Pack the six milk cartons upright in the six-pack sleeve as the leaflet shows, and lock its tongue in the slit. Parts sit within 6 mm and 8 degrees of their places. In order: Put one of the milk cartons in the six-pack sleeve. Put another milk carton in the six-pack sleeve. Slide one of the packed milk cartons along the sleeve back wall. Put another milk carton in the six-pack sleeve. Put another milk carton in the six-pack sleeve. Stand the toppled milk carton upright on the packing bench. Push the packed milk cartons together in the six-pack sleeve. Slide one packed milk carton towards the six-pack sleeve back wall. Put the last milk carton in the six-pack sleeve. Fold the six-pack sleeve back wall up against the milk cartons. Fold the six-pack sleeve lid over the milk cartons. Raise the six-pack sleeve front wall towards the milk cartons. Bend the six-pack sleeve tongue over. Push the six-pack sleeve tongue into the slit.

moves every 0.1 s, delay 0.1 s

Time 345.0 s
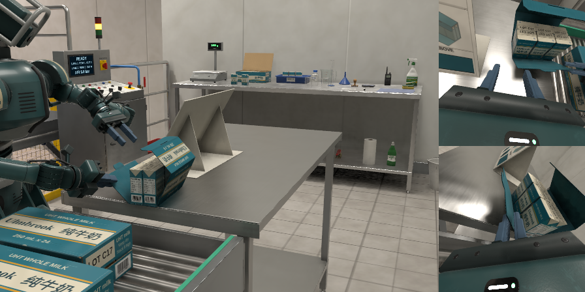C514 R424605577556532576568430479004e328564508 L427590629571562465456499410046e403583716

R500500500500500500504 L485514469497498494496
L485514468497498494500
L486514468497498495496
R500500500 L490514470498499496500
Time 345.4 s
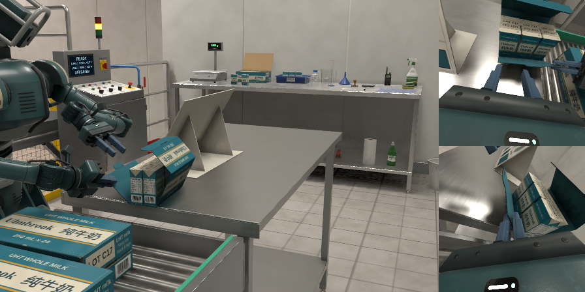C514 R424605577556532576568430479007e328564508 L421596615577554465459499409038e402589701

L495514472499500497496
L499512475499500499500
L500511479499500500496
L501508484
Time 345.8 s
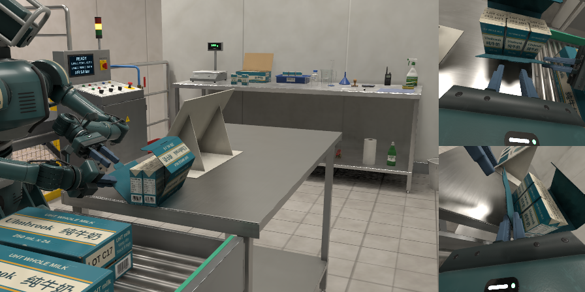C514 R424605577556532576568430479007e328564508 L420601604578551465459499409030e400591692

L501506490500500500496
L501503495
L501501498500500500496
hold
